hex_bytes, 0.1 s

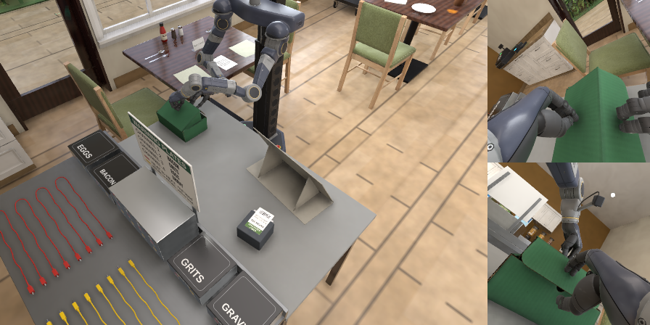R -281 1158 1482, -60 52 -61, -36 -86 -37, 46, tips 15 16 124, 24 77 125, 6 77 125, -10 41 66, -21 39 59. L -358 1119 1399, -7 100 2, 96 7 -26, 0, tips 16 -50 121, 25 -47 124, 6 -46 123, -10 -43 56, -22 -42 51. Base. Camera 2035, 0 75 67, 100 0 0

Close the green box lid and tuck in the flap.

80280F816800800800823800800800800800800800800800800800800800800800800800800800800800FEC800800800800800800800800800800800800800800800800800800
